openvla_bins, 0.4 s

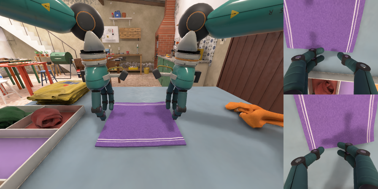R 104 51 335, -6 88 47, 4 -46 89, 33, tips 0 -26 146, 12 25 146, -12 25 147. L -119 53 331, 2 89 45, 2 45 -89, 34, tips 0 26 146, 12 -25 146, -12 -25 147. Base. Head 0 24. Camera 251, 0 -91 -41

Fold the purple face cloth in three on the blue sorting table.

127 154 100 122 125 116 68 128 128 128 128 128 128 128 128 128 132 154 100 125 129 130 68 128 128 128 128 128 128 128 128 128 128 128 128 128 128
